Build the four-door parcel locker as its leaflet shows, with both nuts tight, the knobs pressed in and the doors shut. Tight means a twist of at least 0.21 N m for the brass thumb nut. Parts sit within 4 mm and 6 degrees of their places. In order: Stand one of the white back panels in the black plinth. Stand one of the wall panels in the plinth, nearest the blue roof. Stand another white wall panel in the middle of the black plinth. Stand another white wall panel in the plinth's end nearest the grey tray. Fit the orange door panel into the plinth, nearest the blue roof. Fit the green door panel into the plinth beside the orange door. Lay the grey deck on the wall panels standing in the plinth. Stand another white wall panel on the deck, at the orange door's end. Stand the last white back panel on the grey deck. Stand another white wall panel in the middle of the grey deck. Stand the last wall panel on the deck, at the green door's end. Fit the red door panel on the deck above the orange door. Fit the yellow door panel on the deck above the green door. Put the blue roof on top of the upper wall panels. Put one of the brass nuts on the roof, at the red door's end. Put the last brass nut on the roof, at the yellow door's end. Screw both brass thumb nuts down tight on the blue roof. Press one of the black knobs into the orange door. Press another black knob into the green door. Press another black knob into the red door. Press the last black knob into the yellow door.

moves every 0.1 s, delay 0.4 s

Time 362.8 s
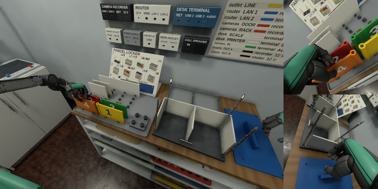C543 R624605307500600500430500572024t515527624i521567626m504567625r488567622l473570609e625545212 L410623380500600500456500410017t515469625i521437626m504437625r488436622l472434610e383540284 E515540

Lt500495500i500506500m500505500r500505500l500506500
Lt500495500i500506500m500505500r500506500l500506500
Lt500495500i500506500m500505500r500506500l500506500
Lt500495500i500506500m500505500r500506500l500506500
Lt500495500i500506500m500505500r500506500l501506500
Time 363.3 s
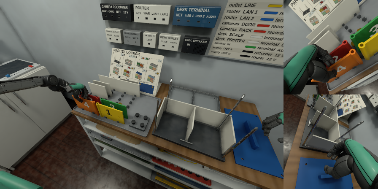C543 R624605307500600500430500572024t515527624i521567626m504567625r488567622l473570609e625545212 L410624380500600500456500410014t515468625i521439626m504438625r488437622l472436610e383540284 E515540

Lt500500499i500502499m500505500r500505500
Lt500493498i499505498m500501499r500506500l500505499
Lt501486495i499508496m500501498
Lt502479493i499507497m500502498
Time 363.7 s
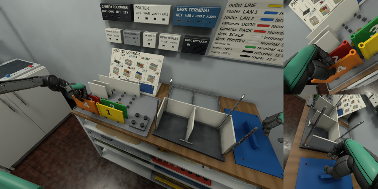C543 R624605307500600500430500572024t515527624i521567626m504567625r488567622l473570609e625545212 L410623380500600500456500410004t515463625i521445627m504445626r488445622l472444610e383540284 E515540

Li500506497r500503498
Li500506497
Lt502481493i500506497
L499501499i499506497
